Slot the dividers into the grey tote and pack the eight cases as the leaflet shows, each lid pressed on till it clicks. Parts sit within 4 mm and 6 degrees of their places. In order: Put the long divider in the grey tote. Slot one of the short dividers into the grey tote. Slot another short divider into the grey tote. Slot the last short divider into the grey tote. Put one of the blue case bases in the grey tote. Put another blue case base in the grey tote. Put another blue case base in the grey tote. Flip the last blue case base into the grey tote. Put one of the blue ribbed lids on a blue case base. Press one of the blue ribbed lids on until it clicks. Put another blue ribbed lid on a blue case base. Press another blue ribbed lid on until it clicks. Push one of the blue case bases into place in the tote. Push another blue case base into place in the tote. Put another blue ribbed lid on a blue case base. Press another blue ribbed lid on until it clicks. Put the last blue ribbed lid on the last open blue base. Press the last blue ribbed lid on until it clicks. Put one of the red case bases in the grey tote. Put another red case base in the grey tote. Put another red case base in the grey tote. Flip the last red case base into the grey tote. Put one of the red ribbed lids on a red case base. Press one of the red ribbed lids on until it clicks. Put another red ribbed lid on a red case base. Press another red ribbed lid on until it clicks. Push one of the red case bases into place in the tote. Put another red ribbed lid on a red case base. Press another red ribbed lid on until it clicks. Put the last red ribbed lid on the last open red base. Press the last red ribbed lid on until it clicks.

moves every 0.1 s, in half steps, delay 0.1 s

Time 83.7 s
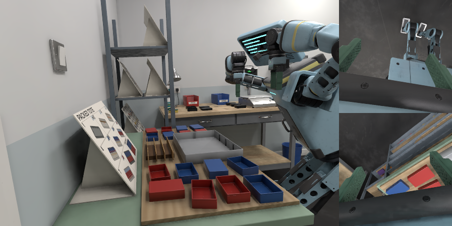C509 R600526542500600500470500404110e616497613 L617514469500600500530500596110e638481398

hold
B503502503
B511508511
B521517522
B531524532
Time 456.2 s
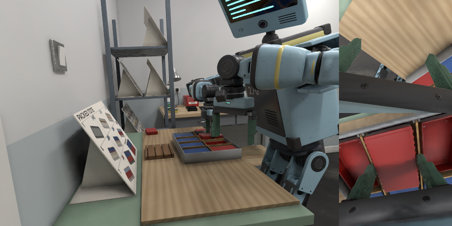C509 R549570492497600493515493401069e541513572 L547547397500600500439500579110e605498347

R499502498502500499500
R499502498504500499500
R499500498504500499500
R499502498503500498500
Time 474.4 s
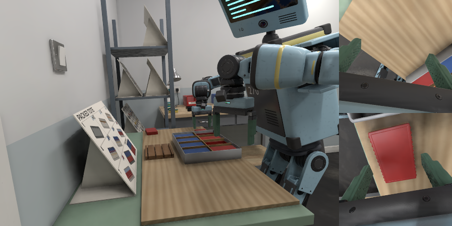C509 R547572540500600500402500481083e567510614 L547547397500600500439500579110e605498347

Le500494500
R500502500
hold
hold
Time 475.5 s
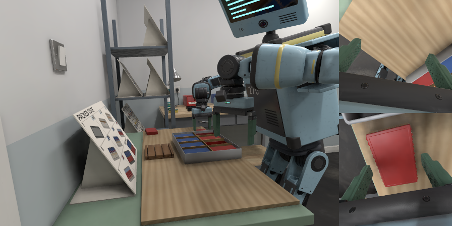C509 R546575540500600500402500482083e566510613 L547547397500600500439500579110e605497347

R500508500
R499510498
R499510498
R500510500
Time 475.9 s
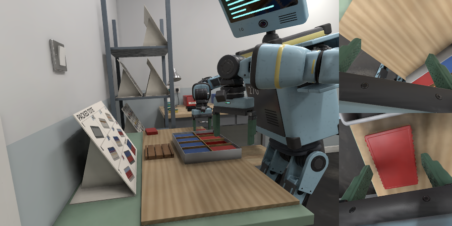C509 R546576540500600500402500482083e566511613 L547547397500600500439500579110e605497347

hold
R502504499
hold
hold
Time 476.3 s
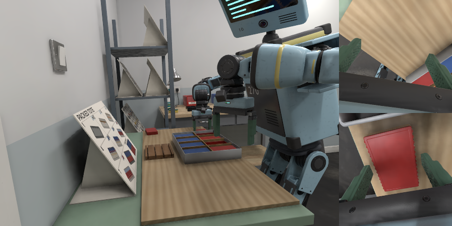C509 R547578539500600500402500481083e566511613 L547547397500600500439500579110e605497347

hold
R500498500500500500478
hold
hold
hold
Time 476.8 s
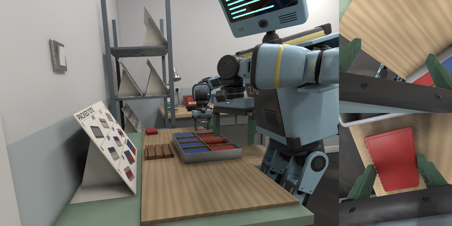C509 R546577539500600500402500481069e566511613 L547547397500600500439500579110e605497347

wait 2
R500492500
R500482500
R500466500
R500454500
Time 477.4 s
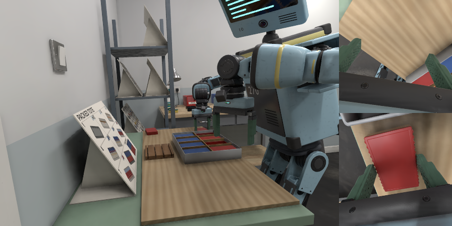C509 R547575539500600500402500482069e566511613 L547547397500600500439500579110e605497347

R500450500
R502450499500496500500
R500458490502486499500
R499472481502474499500
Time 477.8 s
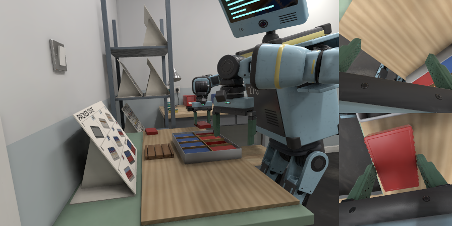C509 R547564539500600500402500479069e566507614 L547547397500600500439500579110e605497347

R499486478500468497500
R499494478500468497500
R501500477500466497500
R501502477502466499500
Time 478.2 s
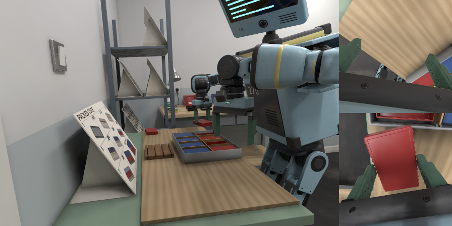C509 R546561534502600501410502457069e561506610 L547547397500600500439500579110e605497347

R501502477500466500500
R501500477499466498500
R500500480500466497500
R500500480500466497500e479494478
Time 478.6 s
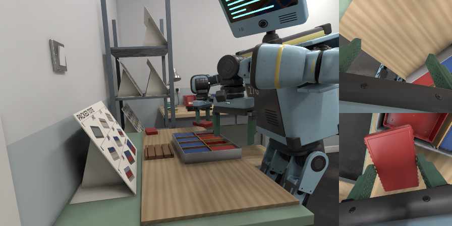C509 R546561530503600501424503435069e557507605 L547547397500600500439500579110e605497347

R499500478502466499500
R500500476502466499500
R500500476500468497500
R499500478500468497500
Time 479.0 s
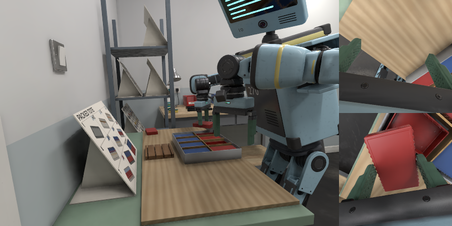C509 R546561525504600503444505417069e552506600 L547546397500600500439500579110e605497346

R500498480499466498500
R500498480500466500500
R501500477502466499500
R500500476500466497500
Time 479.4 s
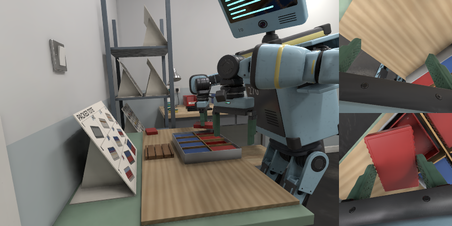C509 R546561520504600505467505406069e549506595 L547546397500600500439500579110e605497346

R500500476500466497500
R499500478502466499500
R499500478502468499500
R498500477499468498500
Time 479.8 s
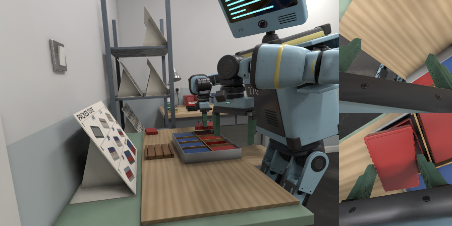C509 R546561515504600507493507401069e546506589 L547547397500600500439500579110e605497346

R497508480499470498500
R498516484500476500500
R500520490500486500500
R500520497
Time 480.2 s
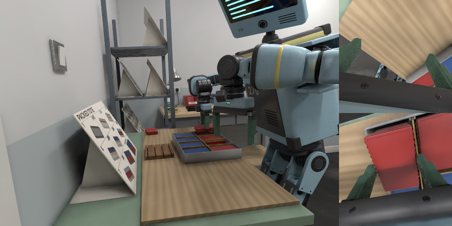C509 R546563511504600507513507401069e544507584 L547547397500600500439500579110e605497346

R501518502
R500514503500500500500
R498510501
hold
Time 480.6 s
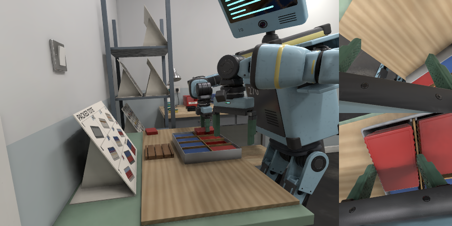C509 R546567511504600507514507401069e544509584 L547547397500600500439500579110e605497346

R500502500
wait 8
R502502499
R502504499502500499500
R503506498
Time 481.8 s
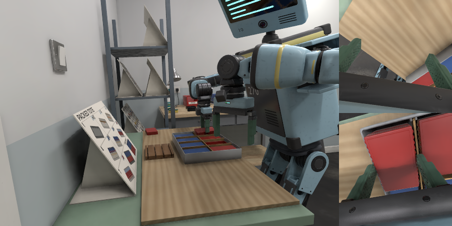C509 R546568511503600507514507401069e544509584 L547547397500600500439500579110e605497346

hold
R502504499
R500506500
R500506500
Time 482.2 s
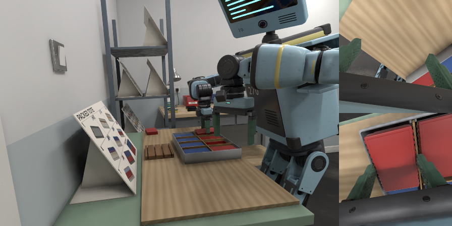C509 R546569511504600508514507401069e544510583 L547547397500600500439500579110e605497346

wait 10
R501500502
hold
R501500502
R501500502500500503500
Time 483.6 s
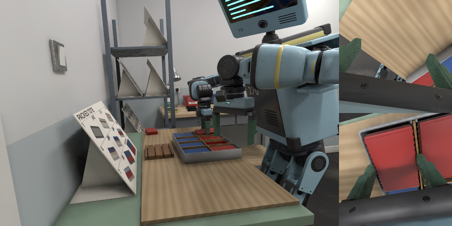C509 R546569511504600508514507401069e544510583 L547547397500600500439500579110e605497346

R501502502
R501502502497500502500
R501502502496500501500
R500502503496500501500
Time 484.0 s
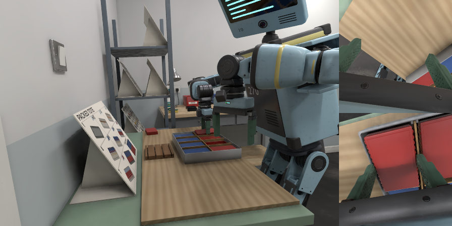C509 R546570511502600506513506401069e544511584 L547547397500600500439500579110e605497346

R500502503496500501500
R501502502494500502500
R500502500495500504500
R499502498497500502500
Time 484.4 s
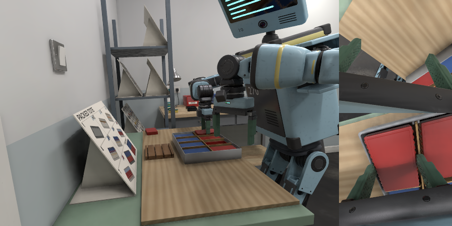C509 R546570512501600502513502401069e546511587 L547547397500600500439500579110e605497346

hold
R499502498498500501500
hold
hold
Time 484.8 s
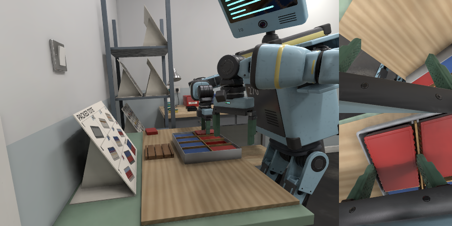C509 R546571511500600501513501401069e546511587 L547547397500600500439500579110e605497346

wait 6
R500500500500500500514
R500500500500500500506
hold
hold
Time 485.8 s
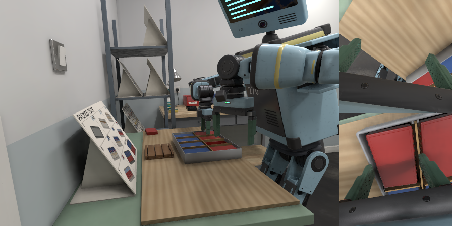C509 R546571511500600501513501401075e546511588 L547547397500600500439500579110e605497346

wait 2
R500498500
R500496500500500500493
R500496500
R500496500500500500480
